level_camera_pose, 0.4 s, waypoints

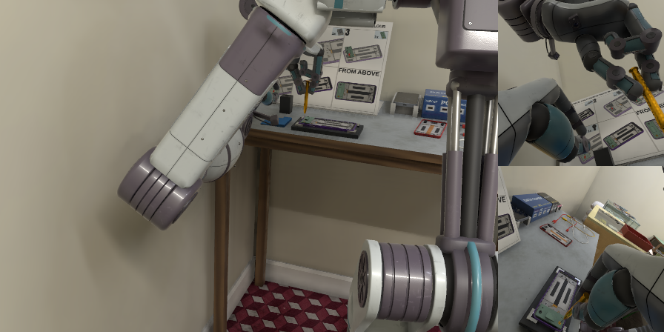R 167 316 1395, 12 99 -1, 94 -11 -33, 0, tips 21 46 153, 25 69 155, 9 56 79. L 85 352 1493, 44 36 82, 4 91 -42, 0, tips 22 -45 154, 25 -71 155, 9 -55 93. Base. Camera 1254, 1 37 93, 100 -3 0
R542579599512599499594489467000t500500500i500500500m500500500 L521588623544536582504591458000t500500500i500500500m500500500 B500500500

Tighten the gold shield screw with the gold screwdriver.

R542580599512599499593489464000t503517494i503483494 L521588623544536582504591458001i500500501m500499500
